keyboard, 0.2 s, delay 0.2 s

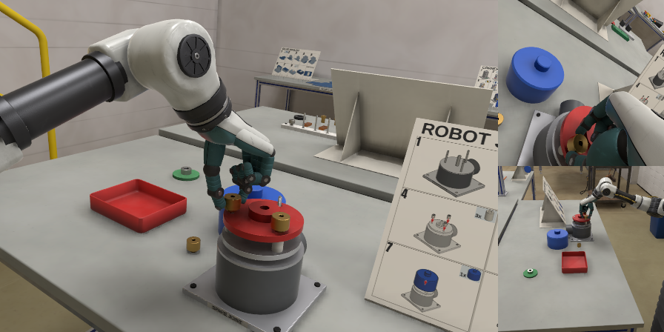R -6 233 524, 0 100 0, 77 -1 63, 12, tips 16 27 124, 15 64 126, 6 43 74, -10 41 65, -22 40 59. Base. Camera 387, 3 33 94, 100 -8 0

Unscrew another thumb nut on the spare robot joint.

> x12 thumb 0 -1 0 middle 0 0 -2 ring 0 0 -1 little 0 0 -1
